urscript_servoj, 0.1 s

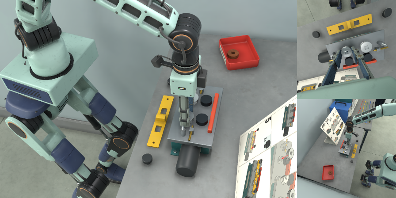R joints 30 31 35 98 -21 58 2, 531 -33 99, 0 0 -100, -18 98 0, 39. Torso joints 330. Camera 772 -605 862, -36 57 -74, 89 44 -10
servoj([0.5220, 0.5447, 0.6125, 1.7020, -0.3643, 1.0103, 0.0405])
rq_move(184)
set_torso([0.330])

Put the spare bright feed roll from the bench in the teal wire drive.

servoj([0.5227, 0.5444, 0.6117, 1.7081, -0.3650, 1.0044, 0.0415])
rq_move(156)
